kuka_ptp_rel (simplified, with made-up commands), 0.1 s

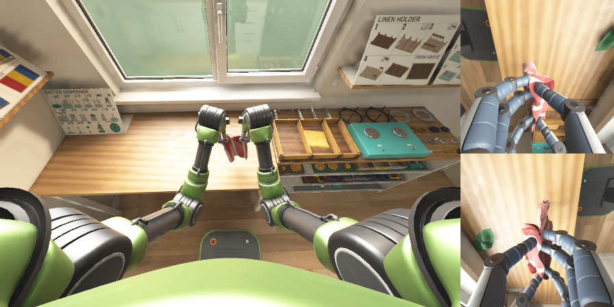R joints -18 18 118 -6 -91 -162, 567 -61 1059, 7 14 -99, -100 0 -7, 5, tips 0 -9 143, 12 16 145, -12 10 147. L joints -22 19 116 -9 -90 -160, 565 31 1057, 7 -15 -99, 100 -2 8, 1, tips 0 3 144, 12 -20 145, -12 -10 148. Torso joints 660. Base. Head 0 58. Camera 101 4 1651, 53 0 -85, 0 -100 0

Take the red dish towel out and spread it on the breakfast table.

R: PTP_REL {A1 0.00, A2 -0.05, A3 0.12, A4 0.00, A5 -0.05, A6 -0.01}
R: GRIP(0.0)
L: PTP_REL {A1 -0.05, A2 -0.03, A3 0.10, A4 -0.05, A5 -0.05, A6 0.02}
L: GRIP(0.0)
SET_base({forward -1.2, left 2.3, turn_left 0.04})
